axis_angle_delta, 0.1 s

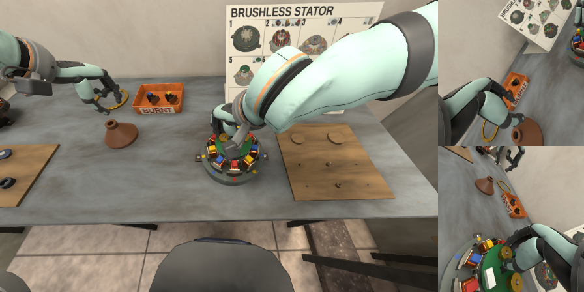R 427 9 946, -1 0 -100, 79 61 -1, 16, tips 6 25 104, 21 53 105, 6 54 105. L 466 273 1001, 0 0 -100, -97 26 0, 16, tips 13 -19 104, 13 -59 105, 6 -36 62. Base. Head 3 41. Camera 215 6 1231, 54 4 -84, 6 -100 -2

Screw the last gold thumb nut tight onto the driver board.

right position: -0.1 0.0 0.0; rotation: 0.00 0.00 -1.00 17.5; gripper: 0.0; thumb: 1.4 2.2 -0.9; index: -0.3 -1.3 -0.5; middle: -0.1 -1.0 -0.4
left position: 0.0 -0.1 0.0; rotation: 0.28 -0.95 -0.10 0.1; gripper: 1.6; thumb: 0.0 0.0 0.0; index: 0.0 0.0 0.0; middle: 0.0 -0.1 0.0
base: 0.0 0.0 0.0
head: 0.0 0.1
